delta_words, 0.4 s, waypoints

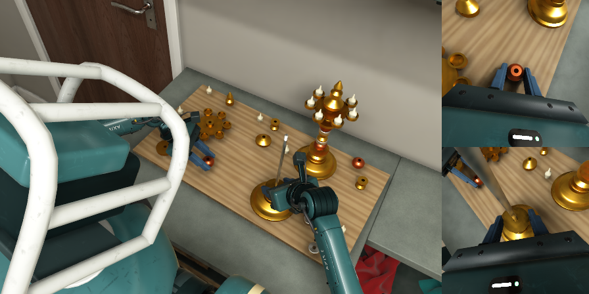R 142 839 550, -28 70 65, 92 0 39, 53. L -35 898 674, 68 71 -21, -29 0 -96, 34. Base. Camera 927, 0 78 63, 100 0 0

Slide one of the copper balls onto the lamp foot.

R left 1 down 1 near 1 tipaway 0 close 12 L left 1 up 6 near 1 tipaway 0 close 12 B500500500
